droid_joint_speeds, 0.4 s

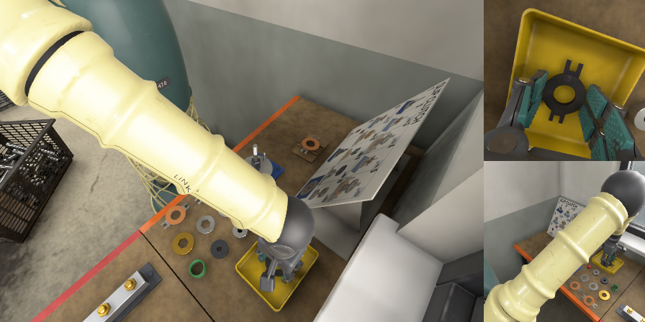R joints 128 9 20 92 -31 -43 -62, 811 -134 23, 0 0 -100, -100 -4 0, 55. Torso joints 608. Base. Camera 874 -261 588, -47 40 -79, 71 70 -7

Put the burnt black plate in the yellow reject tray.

[0.00, 0.00, 0.00, 0.00, 0.00, 0.00, 0.00, 0.37, 0.000, 0.000, 0.000, 0.000]
